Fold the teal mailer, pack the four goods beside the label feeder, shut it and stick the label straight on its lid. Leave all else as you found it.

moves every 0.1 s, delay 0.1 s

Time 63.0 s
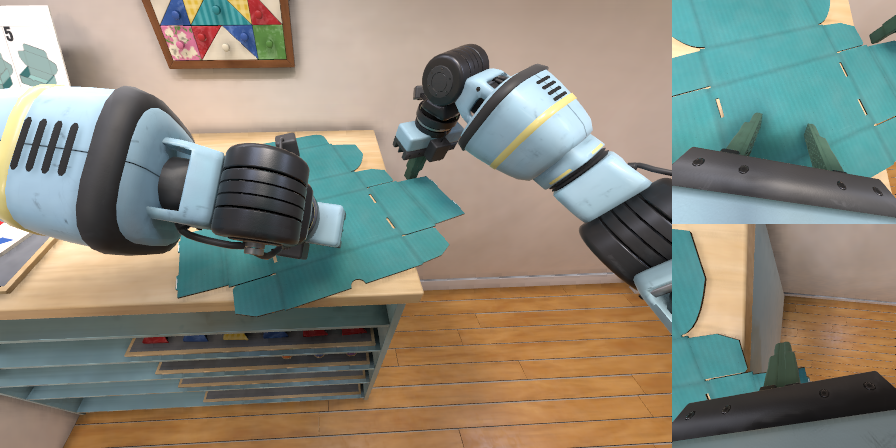C545 R541586369493598519593500536000e586552298 L492580324511581557598500480060e410522287 E497546

R507500489500503500500
R511501487499507501500
R512501485499508501500
R512501484500508500500
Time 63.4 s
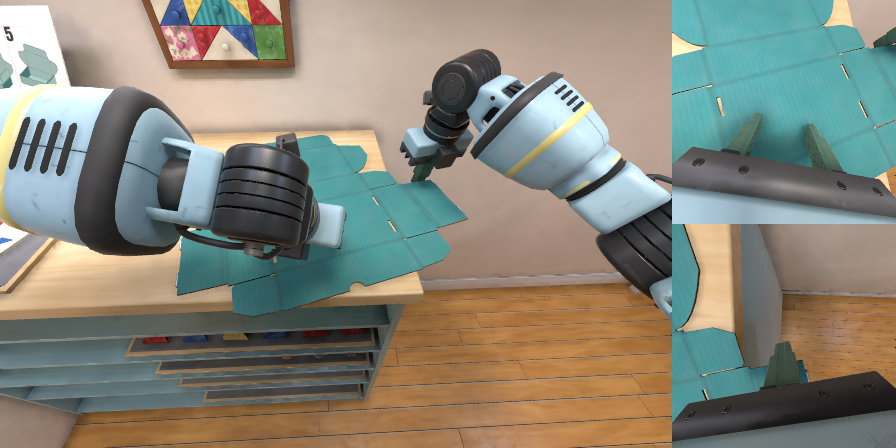C545 R544586364493598520596501530000e592555296 L492580324512581557598500480060e410522287 E497546

R511502483500508499500
R511501483499508500500
R510501483499508500500e516501491
R510501483499508500500
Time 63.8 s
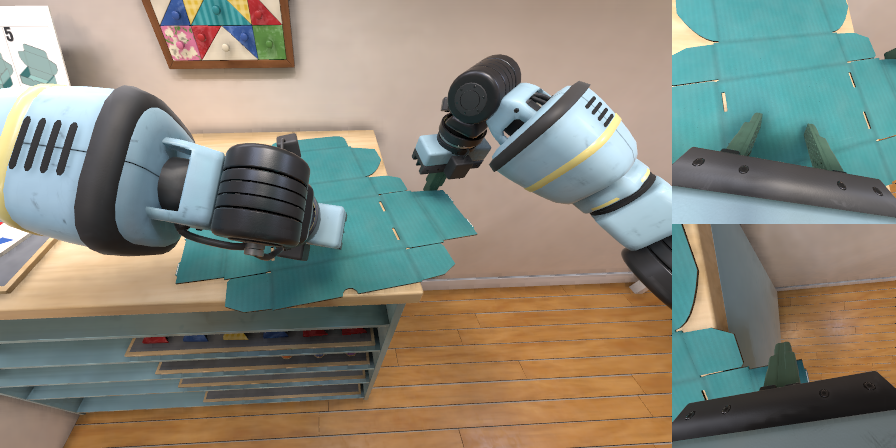C545 R549586357496598520598500518000e599557292 L492580323512582556598500479059e410522287 E497546

R509501483500507500500
R509501483499507500500
R509500482499508500500
R508500482500508500500e515498491
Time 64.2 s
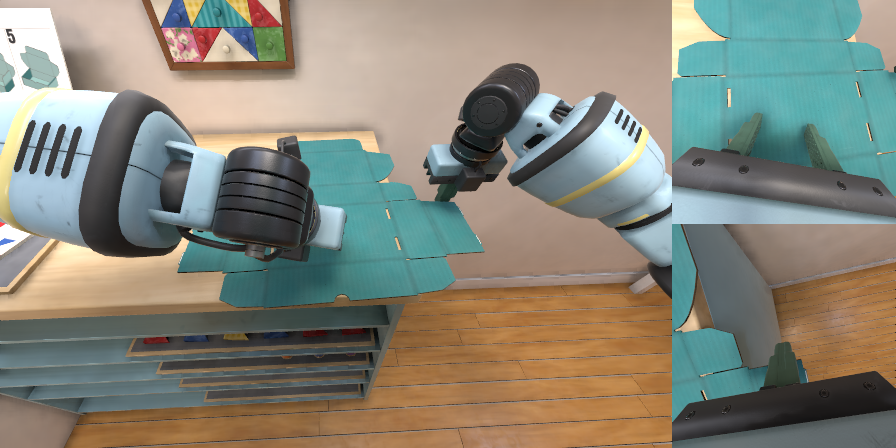C545 R553587350498598521600500507000e605559289 L492580324512582556598500479060e410522287 E497546

R508502482500508500500e517493491
R508501482499508500500
R507501482499508500500
R506500482500507500500e513495492
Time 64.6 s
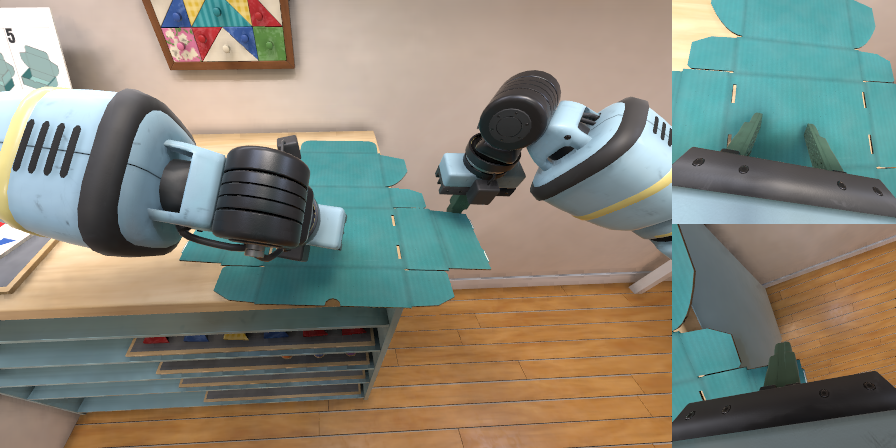C545 R556587342501598521600500494000e612558285 L492580323512582556598500479060e410522287 E497546

R506500481499507500500e514490491 L500506502
R505500480499508500500
R504501481500508500500
R503501482499507500500e509495493
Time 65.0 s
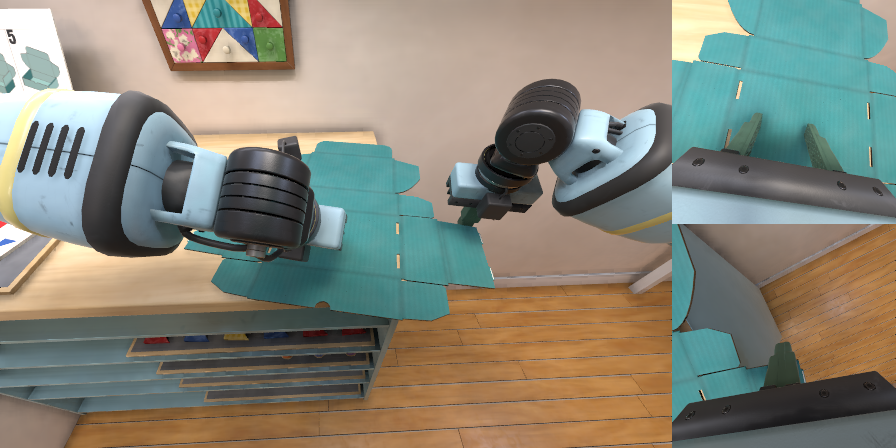C545 R559587334503598521599500483000e617556281 L492581324512582556598500479060e410522287 E497546

R502500489499504500500
hold
hold
hold
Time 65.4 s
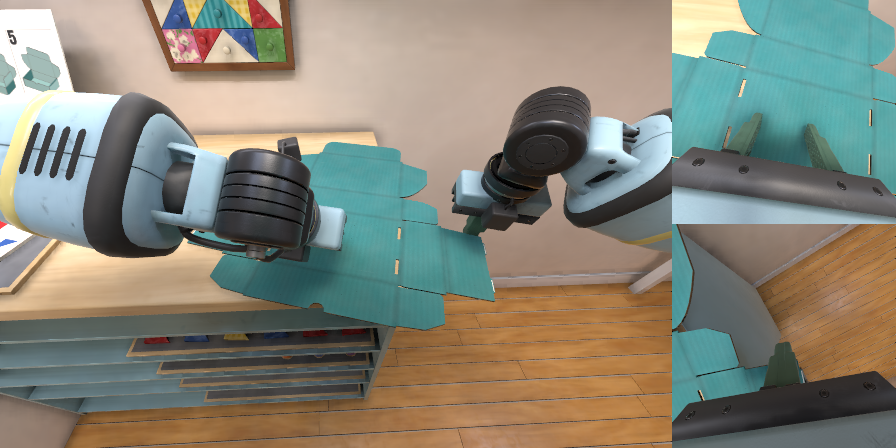C545 R559587330504598520597500478000e620555279 L492581324512582556598500479060e410522287 E497546

R500501505496504506500
R501502510493508511500
R502503513492509514500
R502503514491509514500
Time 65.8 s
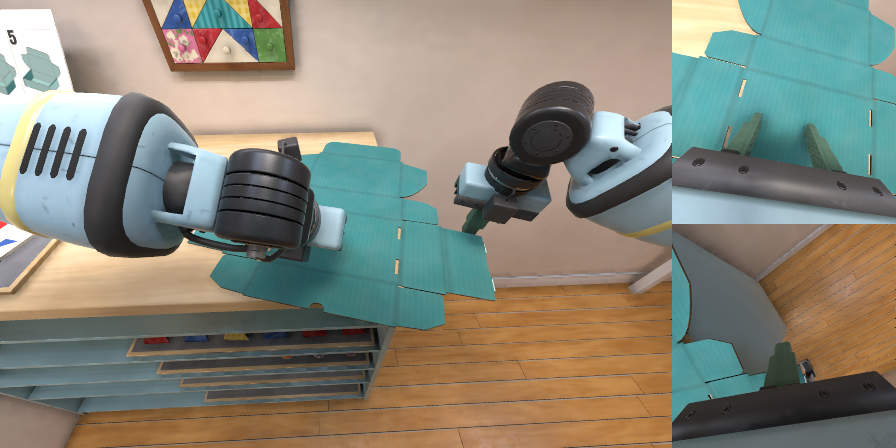C545 R560588332495599513595509470000e620556279 L492581324512582556598500480060e410522287 E497546

R502503513491509514500
R501503512492509513500
R500501513492509513500
R500501513492509513500
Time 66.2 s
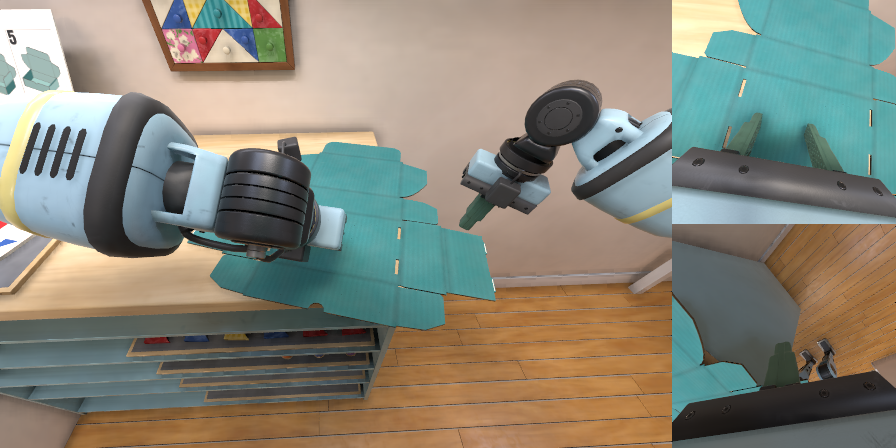C545 R560588337476597503587522456000e620558279 L492581324512582556598500480060e410522287 E497546

R501502513492509514500
R502502513492509514500
R502501513491509513500
R501500513491509513500
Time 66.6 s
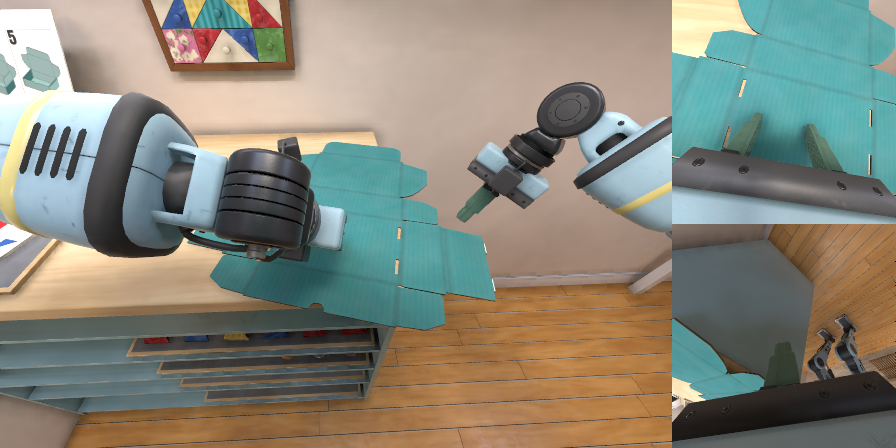C545 R561589343457590495574532441000e618561279 L492581324512582556598500480060e410522287 E497546

R501500514492509514500
R501501514492510514500e496503503
R501501514491509513500
R500501514492509513500
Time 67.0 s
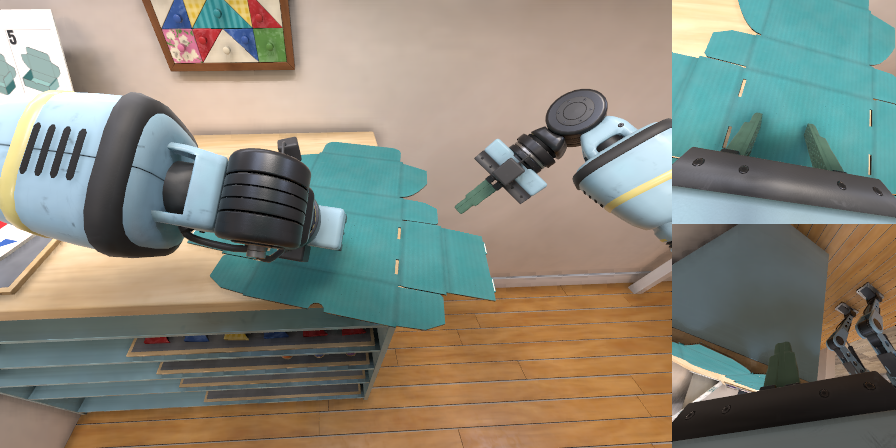C545 R561589348438578491558537427000e616562281 L492581324512582556598500480060e410522287 E497546

R496501511492509513500
R493502507491509513500
R491501506491509514500
R491502506492509514500
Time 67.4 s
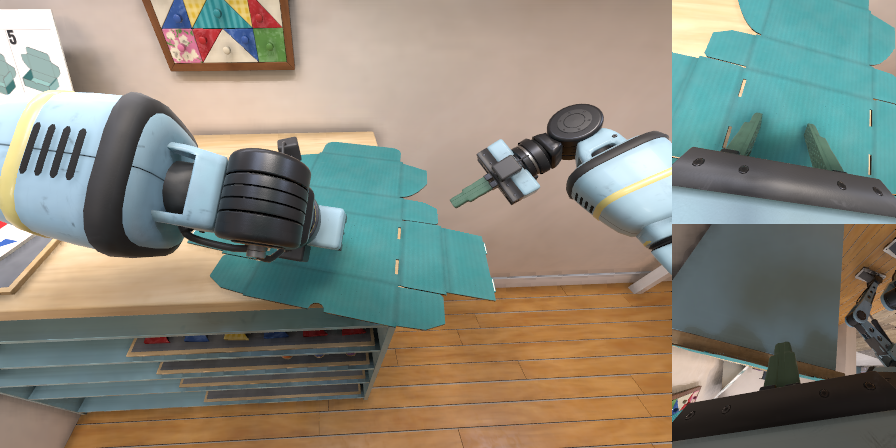C545 R559589352423563491540537416000e613565282 L492581324512582556598500480060e410522287 E497546

R490501506492510513500
R490502506491510513500
R491501506491509514500
R492501506492509514500
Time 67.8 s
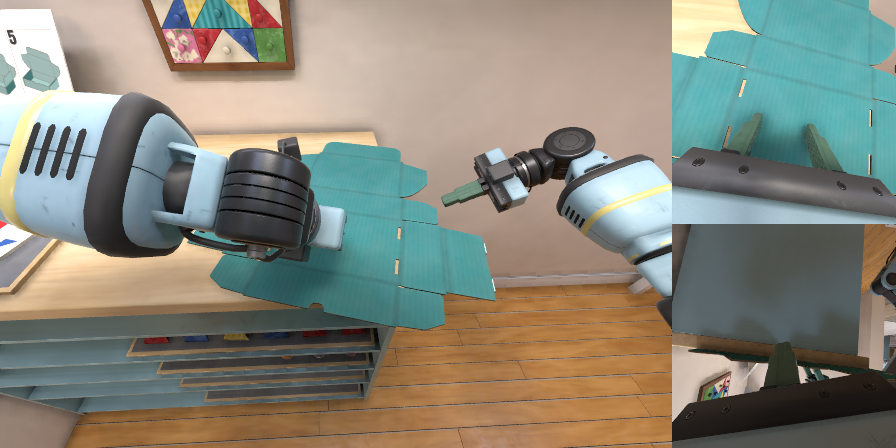C545 R555589355411546496520531407000e611571281 L492581324512582556598500480060e410522287 E497546

R492502507492509514500
R491502507492509514500
R491501507491509513500
R492501507491509513500
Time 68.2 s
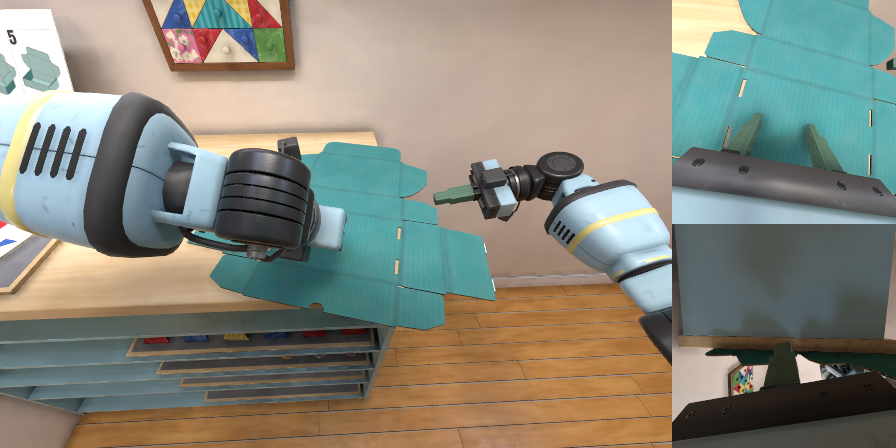C545 R552590357404526504502522402000e610577279 L492581324512582556598500480060e410522287 E497546

R493501508492509514500e499514493
R493502508492509514500
R494501508491509514500
R491501507492509513500
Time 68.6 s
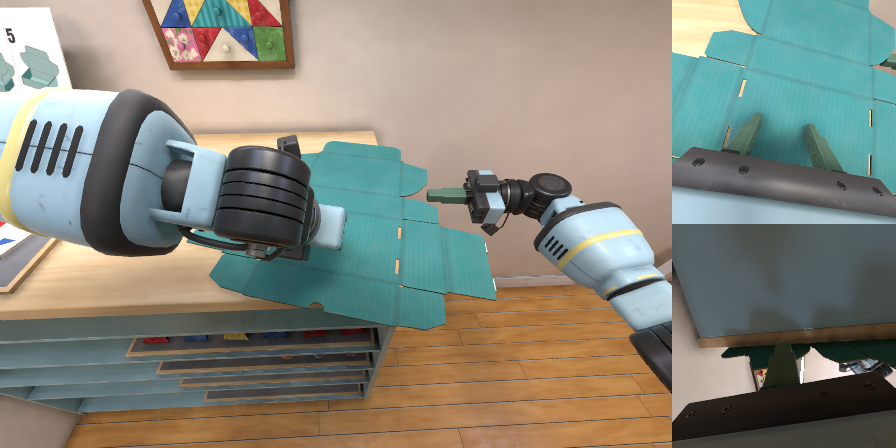C545 R548589360401508515486508401000e609583276 L492580324512582556598500480060e410522287 E497546

R485500507495506508500
R478499507
R473498507
R473498506
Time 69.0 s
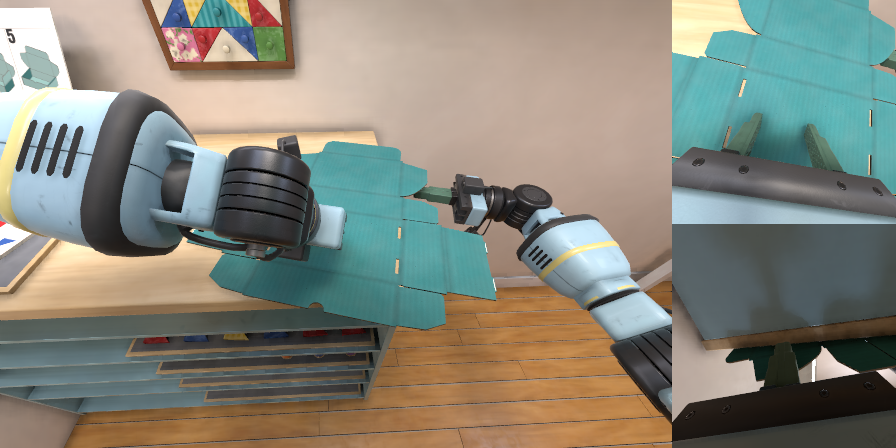C545 R541589363402499521479500402000e605588275 L492580324512582556598500480060e410522287 E497546

R474497506
R477498507
R486500505
hold
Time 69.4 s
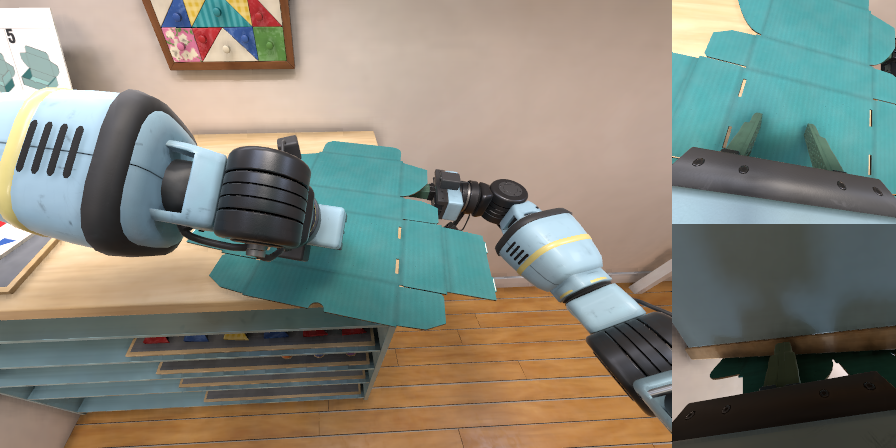C545 R531588365402499521479500402000e600588278 L492580324512582556598500480060e410522287 E497546

hold
hold
R502496501500500499500
R503491501
R503484502
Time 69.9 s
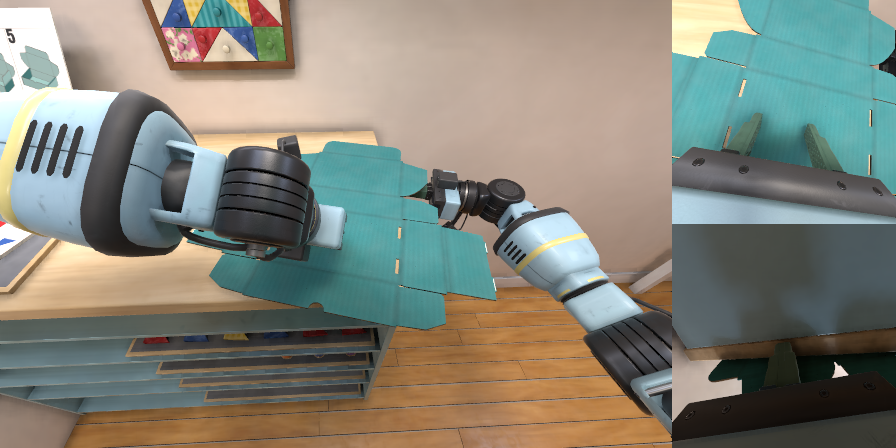C545 R530587366402500521479500402000e599588278 L492580324512582556598500480060e410522287 E497546

R502480501
R501476500
R500476498
R499477496e511491500
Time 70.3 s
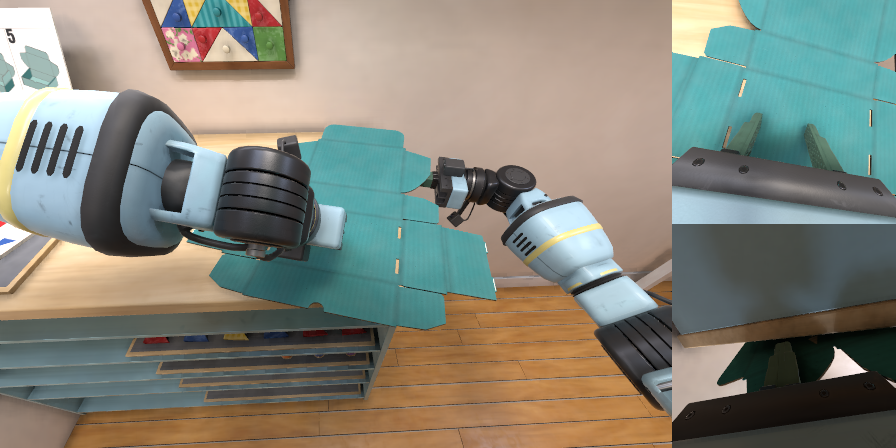C545 R531579366402500521479500402000e602585279 L492580324512582556598500480060e410522287 E497546

R499477494
R498477492
R497478489
R497479488
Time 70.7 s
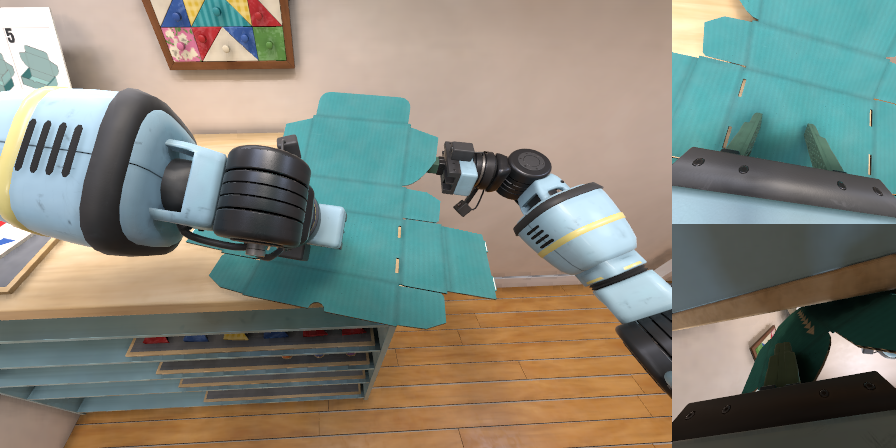C545 R531569363402500521479500402000e606582278 L492580324512582557598500480060e410522287 E497546

R497480487
R496482485
R496484484
R497490490
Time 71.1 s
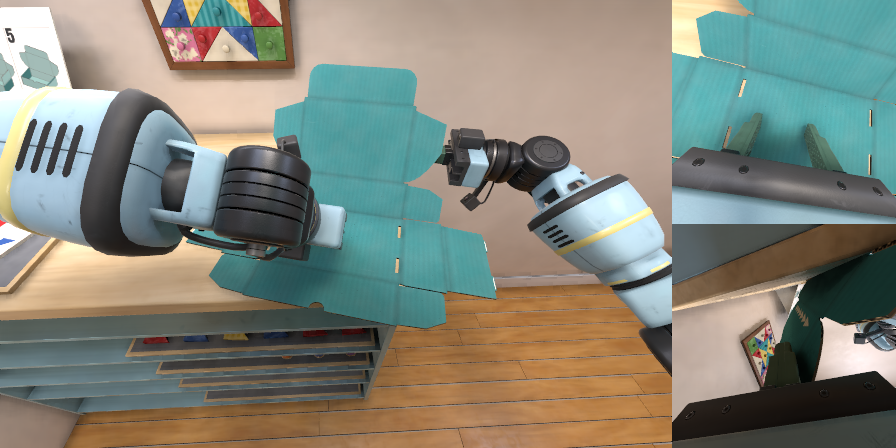C545 R529560357402500521479500402000e611580276 L492580324512582557598500480060e410522287 E497546

R499497497
hold
hold
R498494491
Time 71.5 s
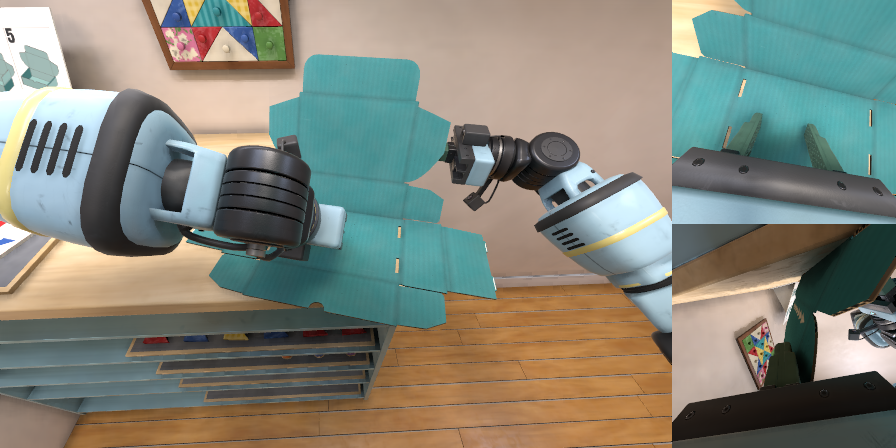C545 R529558354402500521479500402000e613579275 L492580324512582557598500480060e410522287 E497546

R496487482
R495485477
R494488476
R494491475500499500500
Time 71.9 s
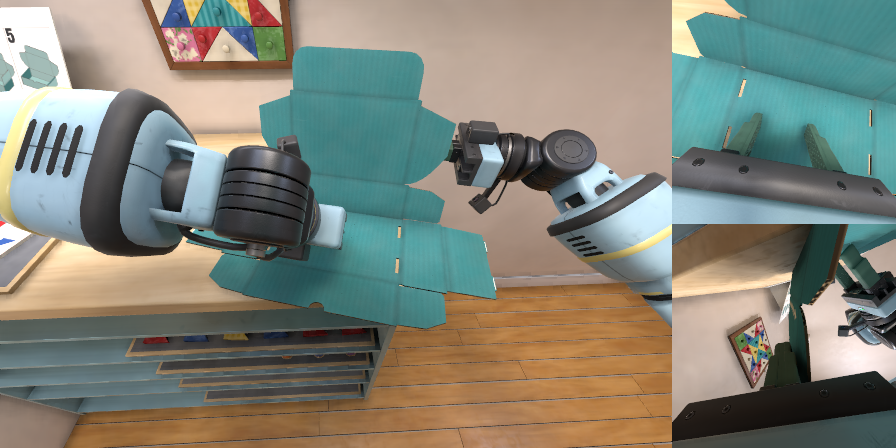C545 R527553347402500521479500402000e616578272 L492580324512582557598500480060e410522287 E497546

R493493475
R494495476
R494498477e513495489
R495501477
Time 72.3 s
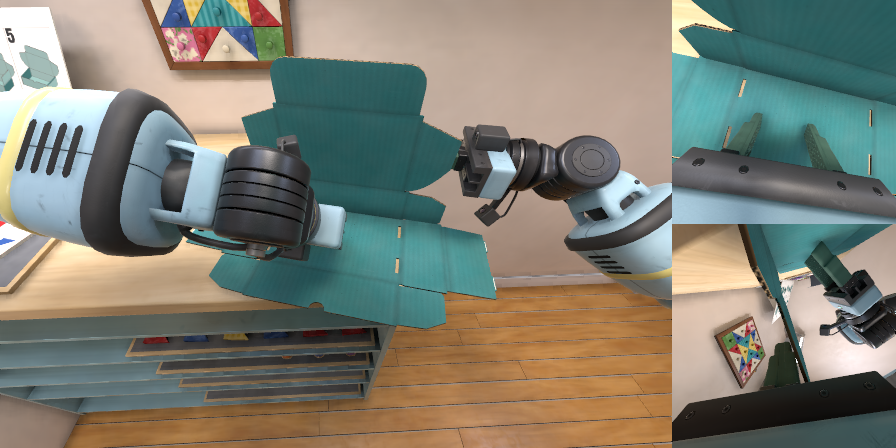C545 R525550336402500521479500402000e621577268 L492580324512582557598500480060e410522287 E497546

R495503477
R495506478
R496507479
R497505487
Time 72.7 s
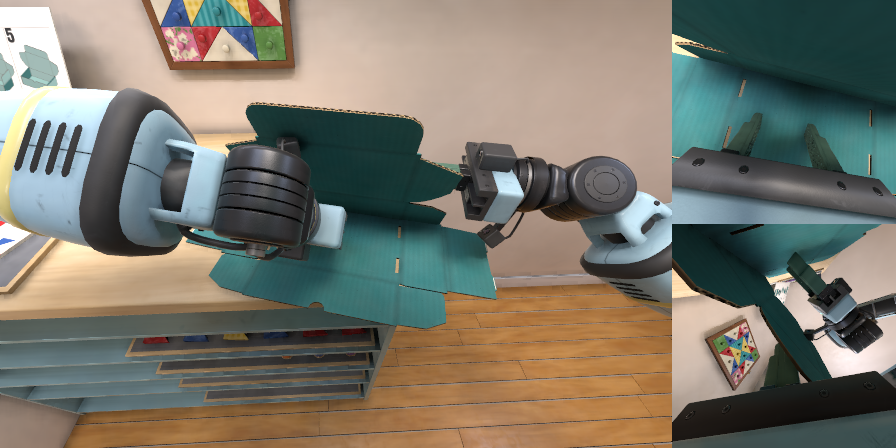C545 R522552326402500521479500402000e626576262 L492580324512582557598500480060e410522287 E497546

R499502496
hold
hold
R503498515
R505496530
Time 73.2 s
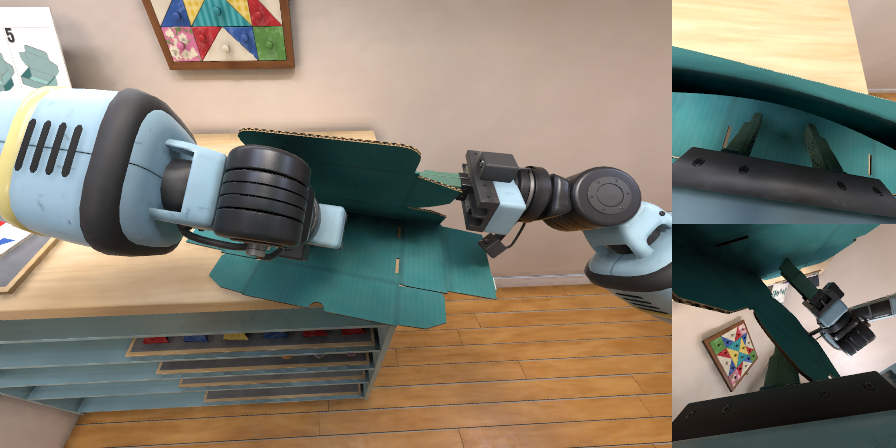C545 R522552324402500521479500402000e628576260 L492580324512582557598500480060e410522287 E497546

R506497535
R506499532
R506502531500501500500
R506504528
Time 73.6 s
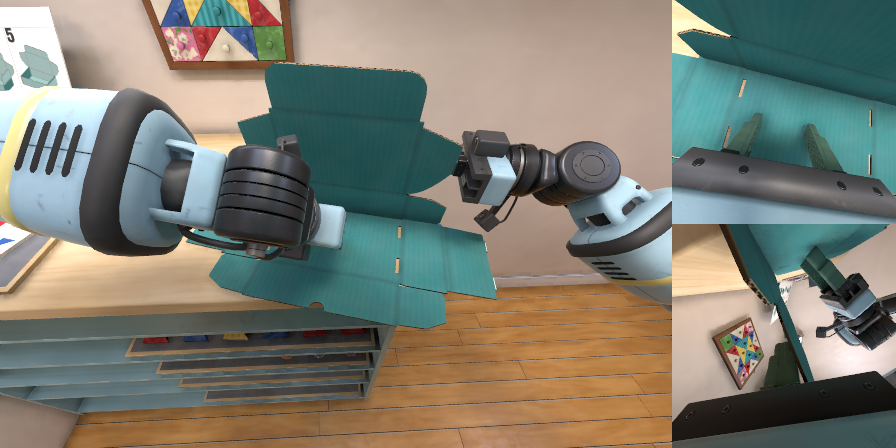C545 R524551336402500520480500402000e622577267 L492580324512582557598500480060e410522287 E497546

R504504518
hold
hold
hold
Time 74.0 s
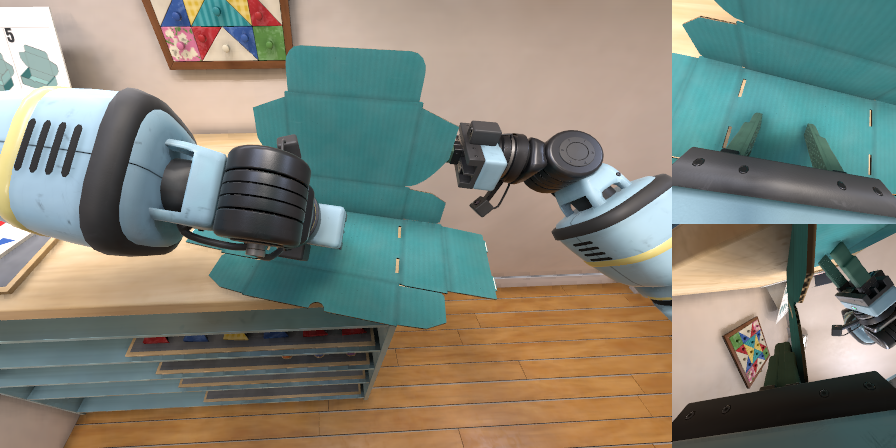C545 R526552344402500521479500402000e618578271 L492580324512582557598500480060e410522287 E497546

R503504509
R505507517
R505509519
R505511518
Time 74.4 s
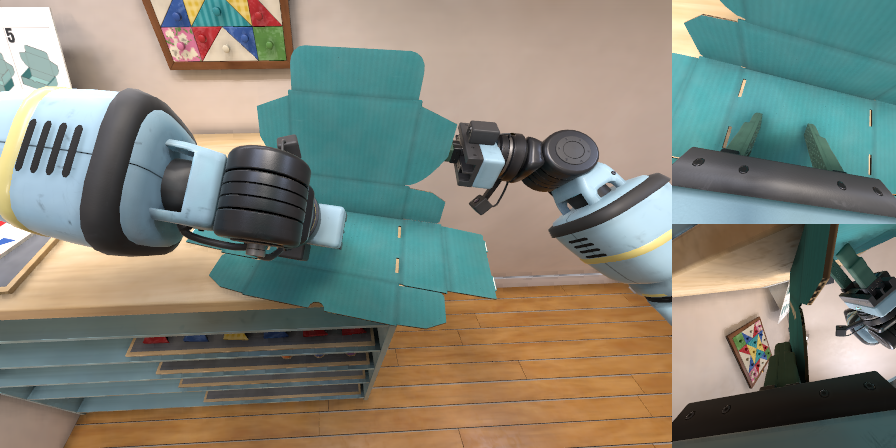C545 R527553347402500521479500402000e616578272 L492580324512582557598500480060e410522287 E497546

R504512518
R504511517
R502507511
hold
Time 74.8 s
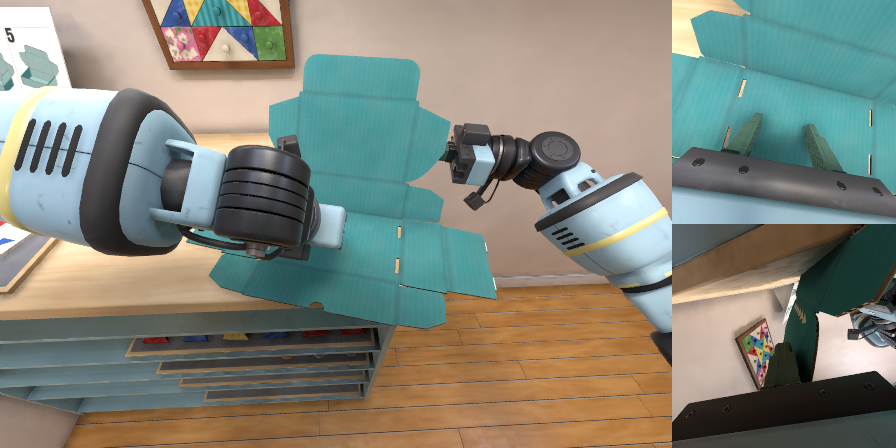C545 R529558355402500521479500402000e612580275 L492580324512582557598500480060e410522287 E497546

hold
hold
hold
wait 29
R501508507
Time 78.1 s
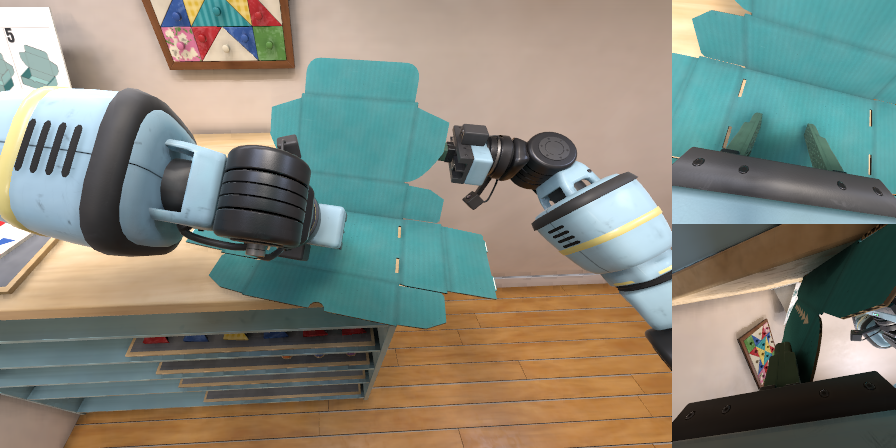C545 R529558356402500521479500402000e611580276 L492580324512582557598500480060e410522287 E497546

R502515513
R502517514
R503516512
R503517511
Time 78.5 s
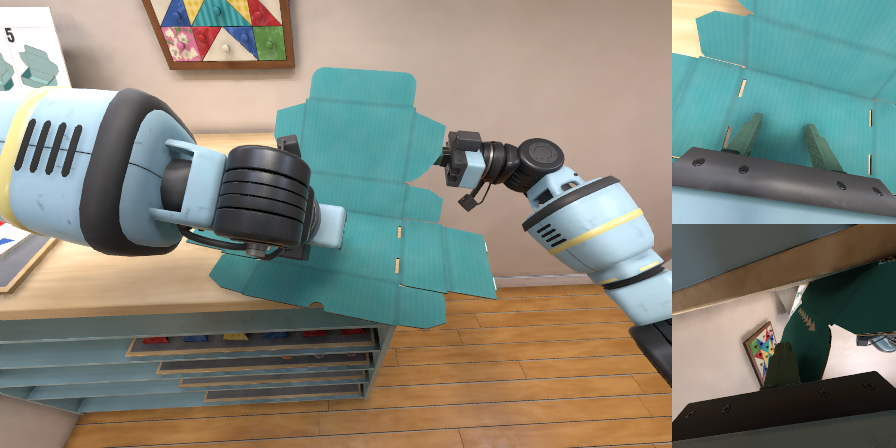C545 R530564360402500521479500402000e608581277 L492580324512582557598500480060e410522287 E497546

R502517510
R501516508
R501515506e496501502
R500509504
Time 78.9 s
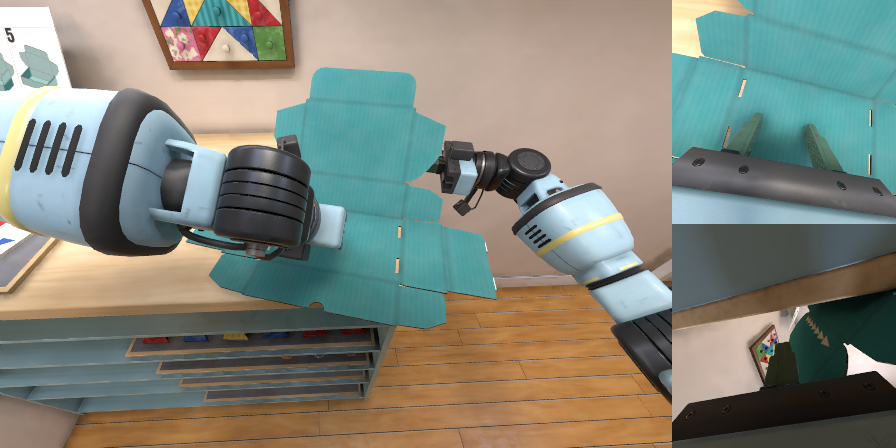C545 R531571364402500521479500402000e605583279 L492580324512582557598500480060e410522287 E497546

R500503502
hold
hold
L490499505499501500460
L479493509499501500460
